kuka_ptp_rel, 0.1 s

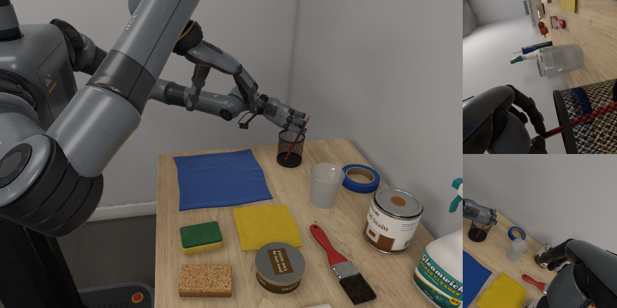R joints 62 76 -25 120 -104 96 -128, 474 -161 345, 0 0 -100, 100 0 0, 96, tips 17 -13 122, 29 106 124, 6 107 125, -18 107 121. L joints 38 34 -43 83 35 -11 -51, 766 82 129, 92 -1 -39, -8 97 -22, 0, tips 17 -35 108, 24 -52 109, 6 -45 63, -14 -43 56. Torso joints 730. Camera 392 -789 642, 14 82 -55, 99 -16 0

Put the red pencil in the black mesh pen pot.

L: PTP_REL {A1 0.00, A2 -0.04, A3 -0.04, A4 -0.10, A5 0.00, A6 0.09, A7 -0.01}
L: GRIP(0.1)
L: SET_thumb({thumb_x -0.2, thumb_y 1.1, thumb_z 2.6})
L: SET_index({index_x 0.9, index_y -1.6, index_z 2.1})
L: SET_middle({middle_x 0.0, middle_y 0.0, middle_z 1.1})
